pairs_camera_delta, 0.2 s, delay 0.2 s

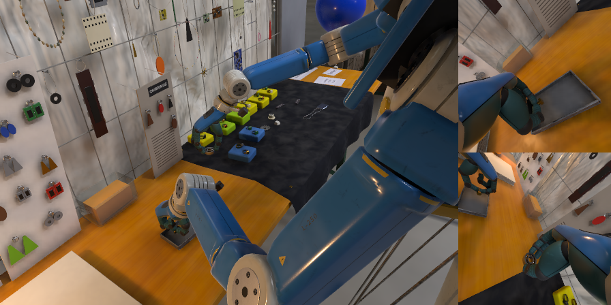R -63 -14 1063, 8 84 54, -98 15 -9, 25, tips 15 27 124, 21 67 125, 4 66 125. L -142 214 883, 7 84 54, 86 23 -46, 0, tips 18 -36 106, 19 -52 108, 7 -45 62. Base. Camera 659, -7 -84 -54

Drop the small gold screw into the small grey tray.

R: position x=-2 y=+3 z=-5 rotation rx=-0.4 ry=-1.9 rz=-1.2 grip=-15 thumb thumb_x=+1 thumb_y=+9 thumb_z=-2 index index_x=+0 index_y=-7 index_z=-2 middle middle_x=+0 middle_y=-3 middle_z=-1 | L: position x=+0 y=+5 z=+3 rotation rx=+0.1 ry=-0.1 rz=+0.1 thumb thumb_x=+0 thumb_y=-6 thumb_z=-2 index index_x=+1 index_y=+7 index_z=-5 | base forward=+0 left=+0 turn_left=+0.0
